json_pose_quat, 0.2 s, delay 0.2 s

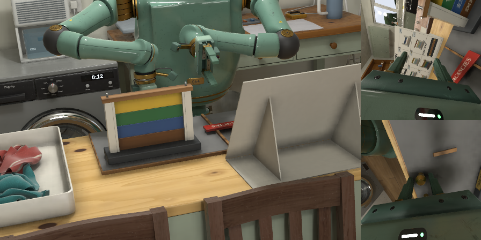R 422 -179 902, 0 0 -100, 99 17 0, 39. L 505 21 1057, 94 16 -31, -31 -5 -95, 69. Camera 2184 -195 1550, -93 6 -35, 9 99 -7
{"right": {"position": [0.422, -0.179, 0.902], "rotation": [0.000, -0.644, -0.765, 0.000], "gripper": 0.039}, "left": {"position": [0.505, 0.021, 1.057], "rotation": [0.448, -0.619, 0.522, -0.379], "gripper": 0.069}}

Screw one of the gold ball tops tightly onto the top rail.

{"right": {"position": [0.422, -0.179, 0.899], "rotation": [0.000, -0.644, -0.765, -0.001]}}
